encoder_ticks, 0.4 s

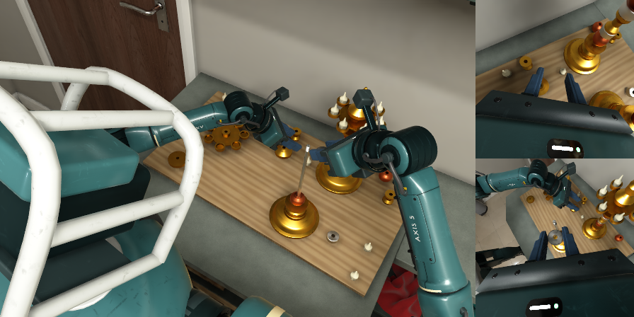R joints 60 45 -32 112 -90 85 -10, 472 -131 312, 29 65 -70, 91 -41 0, 29. L joints 57 15 -57 68 -126 53 -3, 651 3 92, 51 -49 -71, -69 -72 1, 43. Torso joints 414. Base. Camera -52 -268 927, 53 33 -78, 53 -85 0
2730,2557,1681,3323,1019,3017,1938,29,2696,2215,1405,2826,614,2646,2014,43,414,0,0,2048

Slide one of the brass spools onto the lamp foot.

2734,2554,1680,3321,1019,3018,1940,17,2759,2112,1414,2569,558,2568,2052,41,414,0,0,2048
